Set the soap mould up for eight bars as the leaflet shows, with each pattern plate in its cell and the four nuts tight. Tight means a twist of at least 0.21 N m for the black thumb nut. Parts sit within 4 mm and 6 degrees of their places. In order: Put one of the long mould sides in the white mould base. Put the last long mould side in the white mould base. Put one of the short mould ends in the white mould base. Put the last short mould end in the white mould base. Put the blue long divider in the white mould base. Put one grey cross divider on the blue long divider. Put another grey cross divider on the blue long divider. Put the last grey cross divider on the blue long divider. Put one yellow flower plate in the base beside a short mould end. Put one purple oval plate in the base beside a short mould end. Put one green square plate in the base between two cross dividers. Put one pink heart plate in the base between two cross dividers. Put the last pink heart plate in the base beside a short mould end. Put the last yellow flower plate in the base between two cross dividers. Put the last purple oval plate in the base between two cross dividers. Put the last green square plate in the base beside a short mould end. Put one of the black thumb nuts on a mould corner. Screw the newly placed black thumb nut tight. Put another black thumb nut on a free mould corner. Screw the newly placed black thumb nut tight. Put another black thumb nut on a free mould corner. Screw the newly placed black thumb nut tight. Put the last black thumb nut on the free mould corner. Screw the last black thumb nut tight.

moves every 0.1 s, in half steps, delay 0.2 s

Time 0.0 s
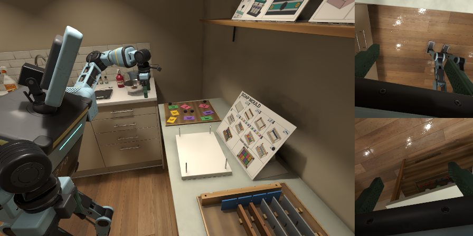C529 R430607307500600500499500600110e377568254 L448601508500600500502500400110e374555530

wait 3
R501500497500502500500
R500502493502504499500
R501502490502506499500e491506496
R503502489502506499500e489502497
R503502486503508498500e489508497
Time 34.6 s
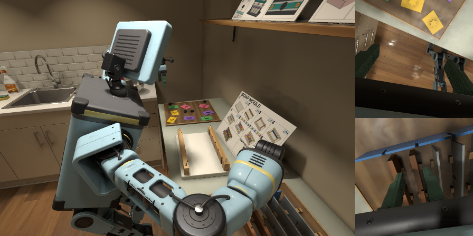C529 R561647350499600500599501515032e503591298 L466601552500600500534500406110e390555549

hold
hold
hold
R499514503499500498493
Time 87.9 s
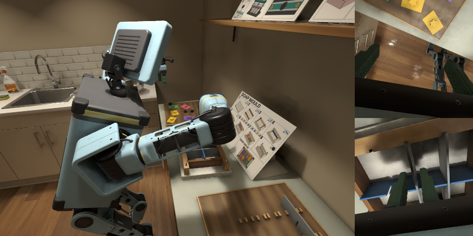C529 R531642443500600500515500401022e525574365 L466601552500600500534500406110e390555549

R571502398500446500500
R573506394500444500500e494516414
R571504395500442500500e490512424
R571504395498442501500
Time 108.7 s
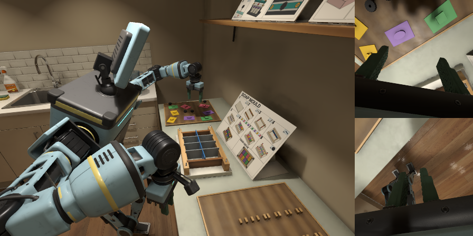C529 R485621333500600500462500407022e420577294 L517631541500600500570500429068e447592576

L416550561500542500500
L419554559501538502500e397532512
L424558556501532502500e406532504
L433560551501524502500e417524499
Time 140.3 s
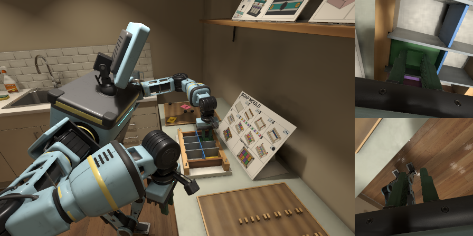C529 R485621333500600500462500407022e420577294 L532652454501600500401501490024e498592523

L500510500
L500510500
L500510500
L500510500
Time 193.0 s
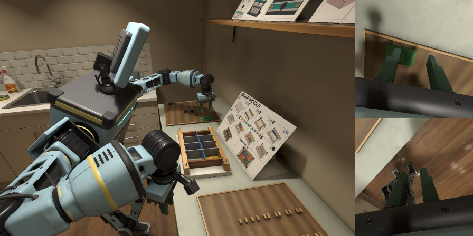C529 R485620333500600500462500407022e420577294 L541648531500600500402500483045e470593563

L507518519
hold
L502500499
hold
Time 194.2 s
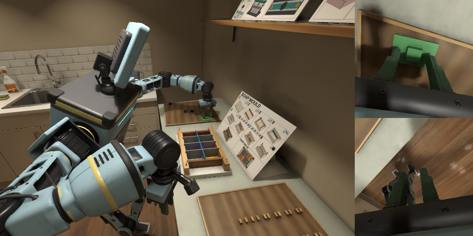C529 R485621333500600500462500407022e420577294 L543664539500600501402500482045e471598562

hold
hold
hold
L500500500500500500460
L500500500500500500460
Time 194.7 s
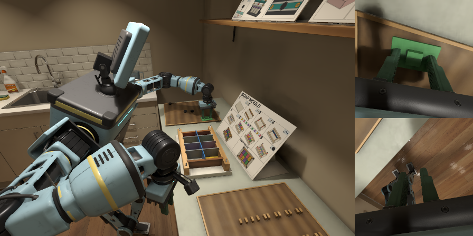C529 R485621333500600500462500407022e420577294 L543665539500600501402500482045e471599562

L500500500500500500463
hold
hold
hold
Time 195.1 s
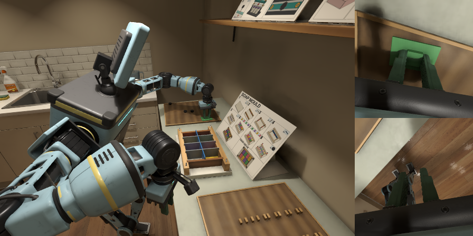C529 R485621333500600500462500407022e420577294 L543665539500600501402500482024e471599562

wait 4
L499492498
L498480497
L498458489
L494436475
L489420455498500501500e503472498
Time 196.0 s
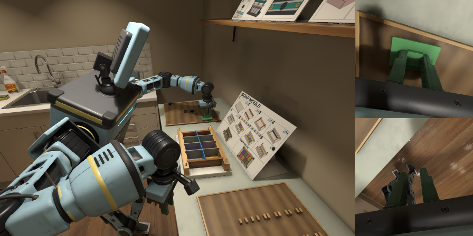C529 R485621333500600500462500407022e420577294 L543660538500600501402500482024e471598563

L481416432e509468492
L476426411500502500500e515474486
L473450395e522482479
L470478387499502503500e530490472
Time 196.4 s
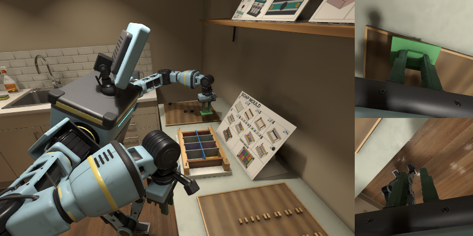C529 R485620333500600500462500407022e420577294 L538642521501600500402501483024e472591561

L469490381498504501500e538490462
L468498379e541490456
L468500379500502500500e544492449
L469500381e548492440
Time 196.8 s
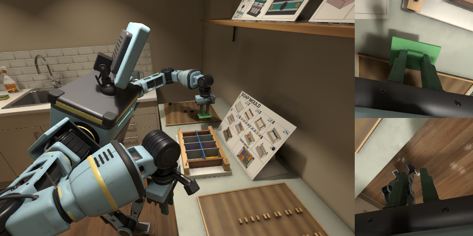C529 R485620333500600500462500407022e420577294 L533640498501600500401501484024e480589553

L469498381500502500500e548494433
L469498381498504501500e547492424
L469500381498504501500e544492419
L469500381e541492411
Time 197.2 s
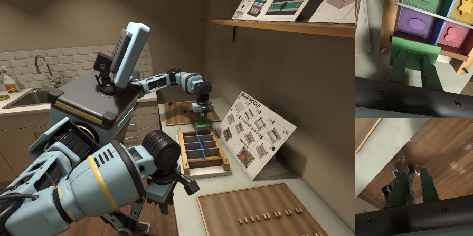C529 R485620333500600500462500407022e420577294 L526639471501600501401501486024e491587539

L469498381500502500500e537494407
L469498381e531494401
L469498381500502500500e524496398
L470502391500504500500e516496403
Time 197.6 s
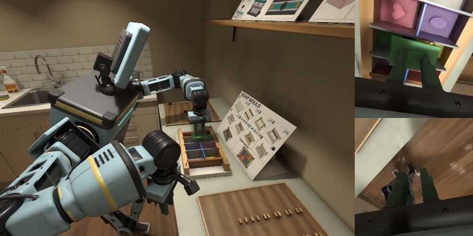C529 R485620333500600500462500407022e420577294 L519639441501600501401501488024e499586518

L475506407
L482514433
L491528466
L497524488
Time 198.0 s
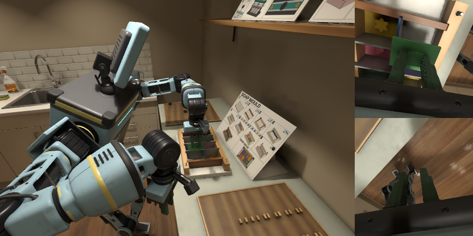C529 R485621333500600500462500407022e420577294 L514641424501600502401501489024e501586499

L501512497
L500502500
hold
hold
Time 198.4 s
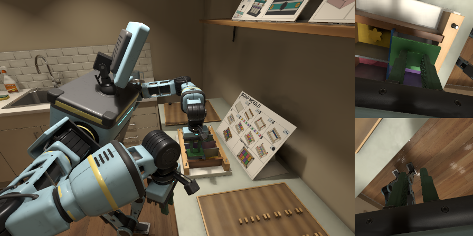C529 R485621333500600500462500407022e420577294 L514644422501600501401501489024e502588497

hold
L500504500
L500506500498502501500
L500506500
L500506500
L500510500
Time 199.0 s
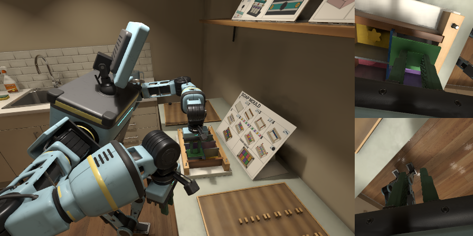C529 R485621333500600500462500407022e420577294 L514645422500600501400500490024e502589498

L500512500
L500510500
L500510500
L500510500
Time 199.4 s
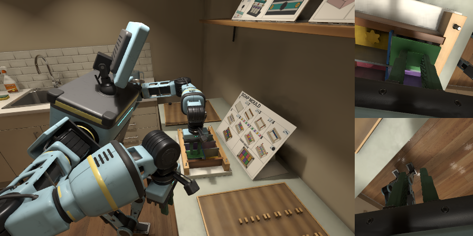C529 R485621333500600500462500407022e420577294 L514647422500600501400500490024e502590498

L500510500
L500510500
L500512500
L500512500
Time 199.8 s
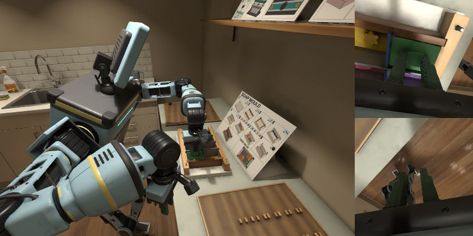C529 R485621333500600500462500407022e420577294 L514650422500600501400500490024e502591498

L500510500499500498500
L502510499
L502510499
L500510500
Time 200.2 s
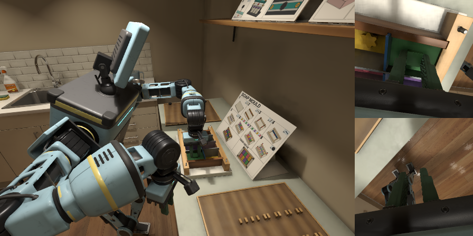C529 R485621333500600500462500407022e420577294 L514652422501600500400501490024e502593498

L500510500
L500510500
L500510500
L500510500e501498497
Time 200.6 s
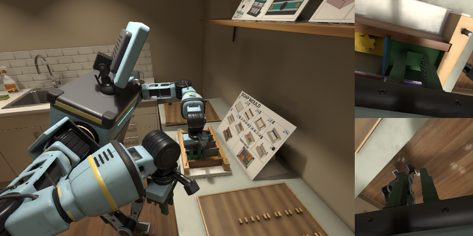C529 R485621333500600500462500407022e420577294 L514654422501600500400501490024e502594498

L500510500
L500510500
L500510500
L500510500
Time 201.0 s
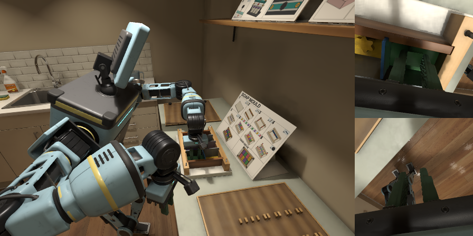C529 R485621333500600500462500407022e420577294 L514657422501600500400501490024e502594497

L500510500
L500510500
L500510500
L500510500
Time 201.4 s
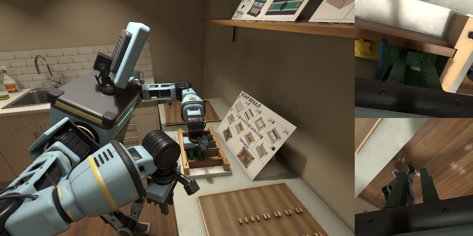C529 R485621333500600500462500407022e420577294 L514659422501600501400501490024e502596497

L500508500
L500504500
hold
hold
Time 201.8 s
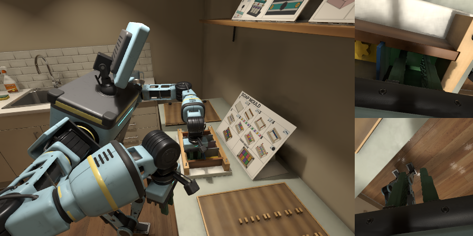C529 R485621333500600500462500407022e420577294 L514660422501600501400501490024e502597497

L500502500500500500516
hold
hold
hold
hold
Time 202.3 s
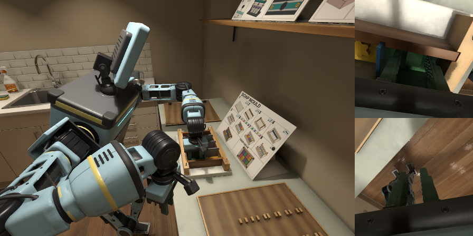C529 R485621333500600500462500407022e420577294 L514661422501600501400501490040e502597497

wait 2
L500498500
L500482500
L502456499
L502428503
L501400509500498500500e496444509
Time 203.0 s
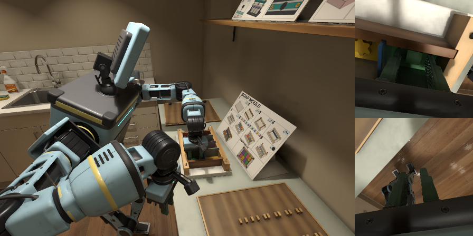C529 R485621333500600500462500407022e420577294 L514656422501600500400501490040e502594497

L498410539500490500500e494448536
L496452585501476502500e490472583
L495490618501468502500e483490614
L496502630500464500500
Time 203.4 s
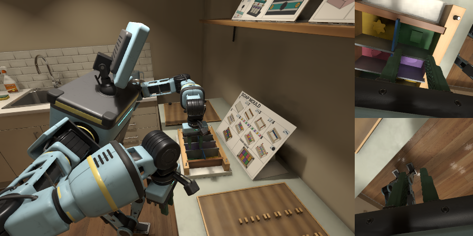C529 R485621333500600500462500407022e420577294 L514639431501600500402501481040e501585507

L493504629500464500500
L492506627501464502500
L493504626501464502500e445504612
L494506628501466502500
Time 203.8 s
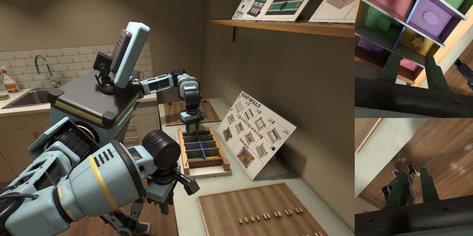C529 R485621333500600500462500407022e420577294 L512640459501600500410501456040e493586534

L493504629501466502500
L494504628501464502500
L495504625500464500500
L493504626502466499500
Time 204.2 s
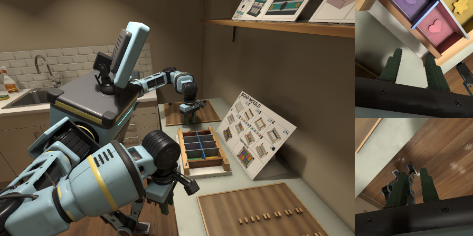C529 R485621333500600500462500407022e420577294 L510641488500600500426500433040e477589557

L494504628503466501500
L496504627501464502500
L495504625500464500500
L493504626500466500500
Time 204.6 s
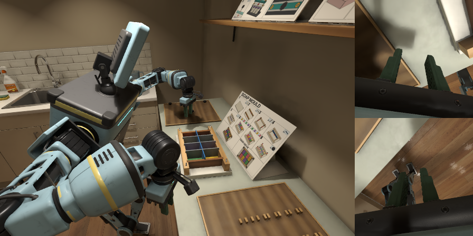C529 R485621333500600500462500407022e420577294 L509642516500600500446500416040e456593572

L494506628502466499500
L495510625503466501500
L495524621501470502500
L496544611500476500500
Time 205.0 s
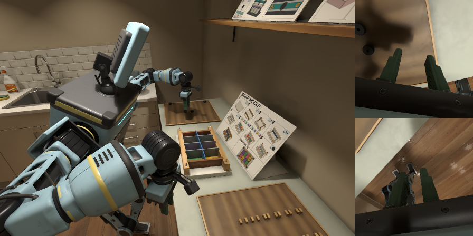C529 R485621333500600500462500407022e420577294 L507643544500600500470500405040e439596578

L496552589502482499500e466510507
L497546563503490501500e480510503
Re502504499 L498530534502496499500e491508501
L501512513502498499500
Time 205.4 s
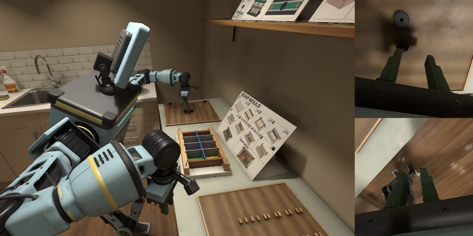C529 R485621333500600500462500407022e420578294 L506653564499600500483500401040e431597580

hold
hold
hold
hold
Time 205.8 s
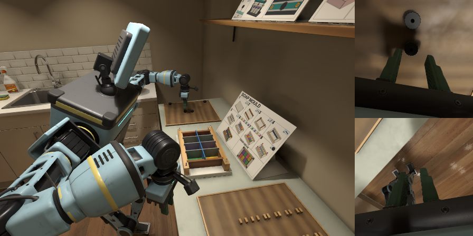C529 R485621333500600500462500407022e420578294 L506655565500600501484501401040e430598580

L499516503
L499532506
L497536507
L496534505
L499530503
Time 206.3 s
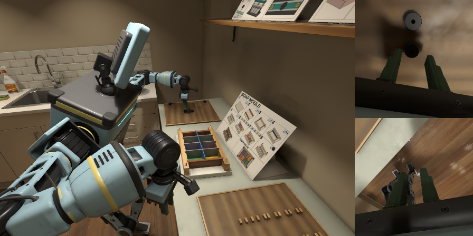C529 R485621333500600500462500407022e420578294 L505659566500600501484501401040e430598580

L500524500
L500512500
hold
hold
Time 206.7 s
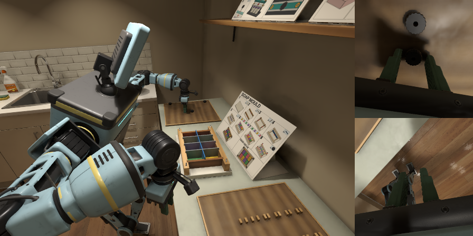C529 R485621333500600500462500407022e420578294 L505665567500600501484501401040e431598580

L500500500499500498460
hold
hold
hold
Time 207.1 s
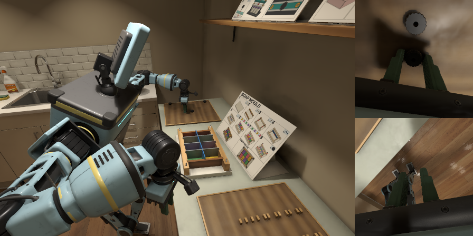C529 R485621333500600500462500407022e420578294 L505665567501600500484500401027e430598580

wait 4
L500494500
L501480497
L500460486500498500500
L498442471498494501500
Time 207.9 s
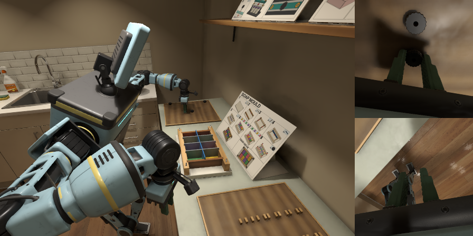C529 R485621333500600500462500407022e420578294 L505663567501600500484500401027e430598580

L497428450498490501500
L498420428501486502500
L498428409501482502500
L498448393498478501500
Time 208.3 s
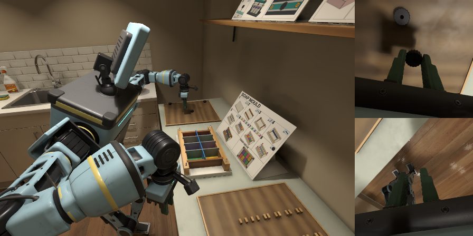C529 R485621333500600500462500407022e420578294 L505648556501600500491500400027e432597580

L497470384498474501500
L496488380500470500500e563486484
Re498496501 L495498378500468500500e570480476
L497500377497470499500e577478469
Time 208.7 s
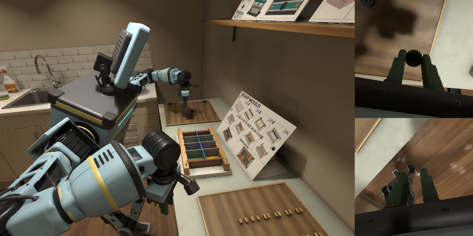C529 R485621333500600500462500407022e420577294 L505640531500600501511501401027e444595577

L495500378497470499500
L495498378498468501500
L497500377498468501500
L497500377498468501500e591476430
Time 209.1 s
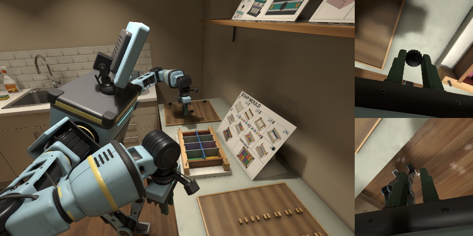C529 R485621333500600500462500407022e420577294 L504640501500600501537501407027e462591568

L497500377497468499500
L496500380499470498500
L495500378500470500500
L497498377498468501500e569480394
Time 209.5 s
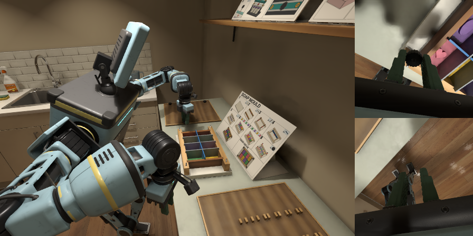C529 R485621333500600500462500407022e420577294 L504640474501600501557501418027e482586550

L498498379497468499500
L496498380499468498500
L495500378500470500500
L497500377500470500500
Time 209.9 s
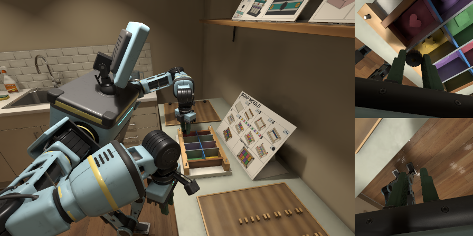C529 R485621333500600500462500407022e420577294 L503640450501600501573500432027e496583526

L498500379499470498500e519490382
L498498379497468499500e508488384
L496500387499470498500
L499504400499474498500
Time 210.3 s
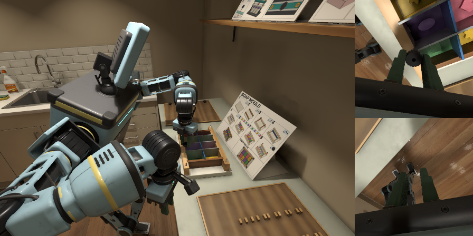C529 R485621333500600500462500407022e420577294 L503640423501600502587500451027e501581499

L500512427499482498500
L501522460497490499500
L502522485
L501512497
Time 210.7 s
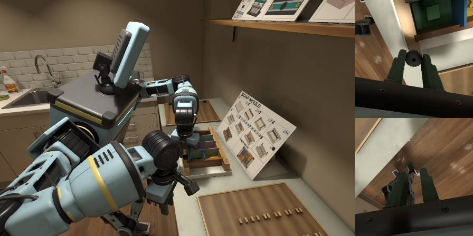C529 R485621333500600500462500407022e420577294 L502643406501600501593499465027e500583483

hold
L501500502
hold
hold
hold
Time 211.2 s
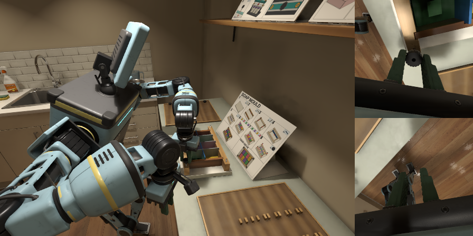C529 R485621333500600500462500407022e420577294 L503644406501600501593499464027e500584482

L502504499
L502508499
L500510500
L500510500
L500510500
